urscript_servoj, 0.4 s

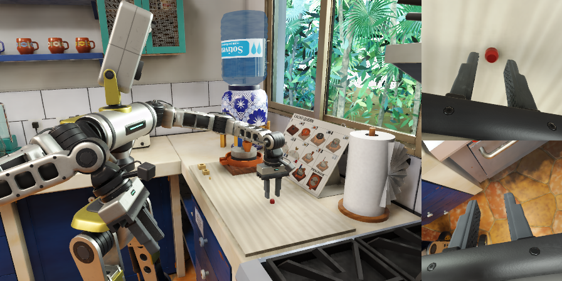R joints 131 104 -117 135 -97 77 19, 358 -353 196, 49 13 -87, 25 -97 0, 31. L joints 75 34 -80 74 -103 87 -16, 535 207 49, 0 0 -100, -82 -58 0, 32. Torso joints 488. Base. Camera 622 -776 531, -30 92 -27, 95 30 -4
servoj([2.2856, 1.8141, -2.0459, 2.3547, -1.6955, 1.3438, 0.3264]) # right
rq_move(184) # right
servoj([1.3011, 0.5940, -1.4022, 1.2895, -1.7897, 1.5248, -0.2730]) # left
rq_move(180) # left
set_torso([0.488])
set_base([0.000, 0.000, 0.0000])

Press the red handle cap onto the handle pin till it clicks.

servoj([1.2891, 0.5870, -1.4069, 1.2743, -1.7965, 1.5087, -0.2797]) # left
set_base([0.000, 0.000, -0.0003])
